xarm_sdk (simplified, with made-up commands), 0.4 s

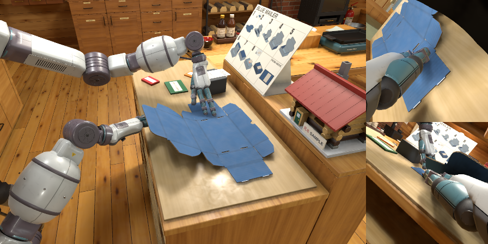R 586 -8 772, 39 14 -91, 86 31 41, 35, tips 72 128 92, 38 177 119, 6 189 126. L 893 215 791, 21 11 -97, 8 99 13, 36, tips 72 -128 92, 38 -178 119, 5 -191 124. Base. Camera 538 -760 1388, 21 79 -57, 96 -26 -1
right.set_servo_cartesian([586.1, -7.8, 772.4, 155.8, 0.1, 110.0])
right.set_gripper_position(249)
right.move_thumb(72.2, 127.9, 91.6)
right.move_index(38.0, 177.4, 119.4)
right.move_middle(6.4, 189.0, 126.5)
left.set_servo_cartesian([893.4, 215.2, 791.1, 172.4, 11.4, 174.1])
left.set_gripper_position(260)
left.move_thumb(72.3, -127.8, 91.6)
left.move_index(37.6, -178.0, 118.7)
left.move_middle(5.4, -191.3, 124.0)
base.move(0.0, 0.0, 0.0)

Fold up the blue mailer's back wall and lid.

right.set_servo_cartesian([602.5, -8.7, 801.9, 159.9, 0.0, 110.0])
right.set_gripper_position(259)
right.move_thumb(72.3, 127.8, 91.7)
right.move_index(37.8, 176.9, 119.6)
right.move_middle(6.1, 191.6, 123.4)
left.set_servo_cartesian([893.7, 216.9, 782.6, 169.1, 10.9, 173.6])
left.set_gripper_position(153)
left.move_thumb(72.8, -127.7, 91.5)
left.move_index(36.7, -176.9, 120.0)
left.move_middle(9.5, -182.2, 133.2)
base.move(0.0, -0.1, 0.0)
